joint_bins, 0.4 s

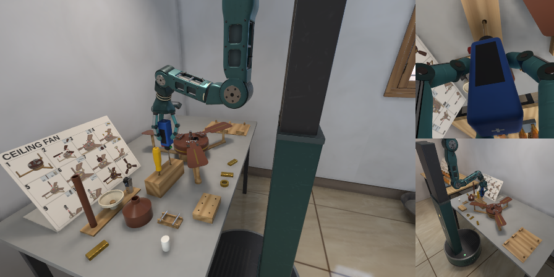R joints 4 -8 114 -15 -78 -137, 378 -19 938, 0 20 -98, -71 69 15, 37, tips 0 -24 151, 31 18 154, -18 10 158. Torso joints 842. Base. Camera -65 596 1249, 34 -85 -41, -93 -36 -3

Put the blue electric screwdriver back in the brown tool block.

132 125 110 133 150 131 39 128 128 128 128 128 128 128 128 128 128 128 128 128
